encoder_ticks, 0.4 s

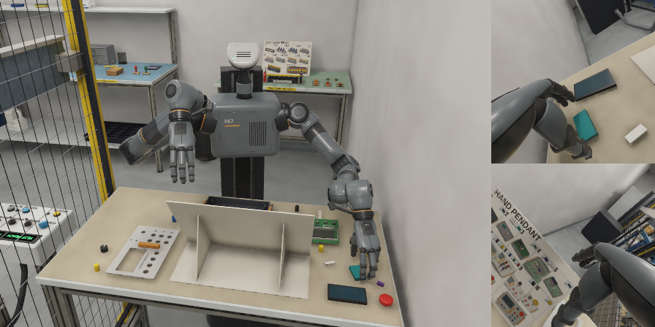R joints 60 55 -18 115 61 -110 49, 570 -206 333, 0 0 -100, 100 0 0, 96, tips 17 -13 122, 29 106 124, 6 107 125, -18 107 121. L joints 36 41 -22 88 34 -73 29, 697 303 46, 0 0 -100, -100 -5 0, 83, tips 17 3 124, 28 -95 125, 6 -98 125, -13 -40 66. Torso joints 580. Camera 1590 -120 863, -89 7 -45, 8 100 0
2735,2677,1840,3358,2738,795,2605,96,17,-13,122,29,106,124,6,107,125,-18,107,121,2454,2520,1799,3046,2435,1215,2379,83,17,3,124,28,-95,125,6,-98,125,-13,-40,66,580

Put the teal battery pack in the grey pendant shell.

2735,2677,1840,3359,2738,795,2605,96,17,-13,122,29,106,124,6,107,125,-18,107,121,2437,2508,1788,3027,2421,1252,2373,61,17,-14,125,28,-87,126,6,-87,125,-13,-40,64,580
